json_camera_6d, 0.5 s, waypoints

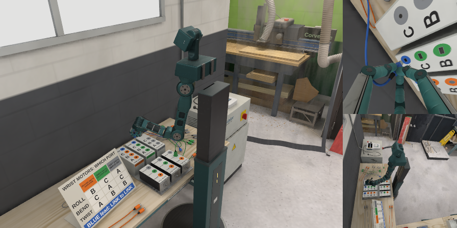R -266 158 1960, -31 65 70, -23 66 -72, 6, tips 0 -17 151, -1 -1 148, -14 8 152. Base. Camera 1252, -2 -88 -48
{"arm": {"position": [-0.266, 0.158, 1.960], "rotation": [0.922, 0.385, 0.051, -0.234, 0.657, -0.716], "gripper": 0.006, "thumb": [0.000, -0.017, 0.151], "index": [-0.001, -0.001, 0.148], "middle": [-0.014, 0.008, 0.152]}, "base": [0.000, 0.000, 0.000]}

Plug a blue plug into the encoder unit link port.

{"arm": {"position": [-0.277, 0.169, 1.954], "rotation": [0.908, 0.407, 0.102, -0.215, 0.660, -0.720], "gripper": 0.000, "thumb": [-0.001, 0.003, 0.140], "index": [-0.005, -0.004, 0.145], "middle": [0.008, -0.013, 0.134]}, "base": [0.000, 0.000, 0.000]}
